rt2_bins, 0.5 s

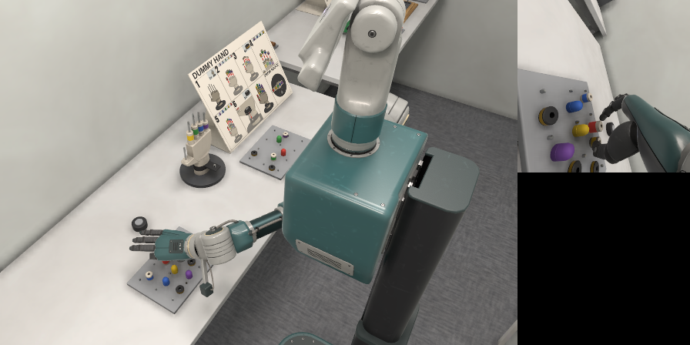R 468 59 803, 47 -31 -83, 79 58 22, 70, tips 15 23 124, 21 76 126, 4 140 114, -16 134 108, -35 118 92. Base. Camera -84 523 1809, 35 -60 -71, -86 -50 0

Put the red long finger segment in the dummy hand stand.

0 128 128 126 128 128 128 70 128 128 128 128 128 128 128 128 128 128 128 128 128 128 128 128 128 128
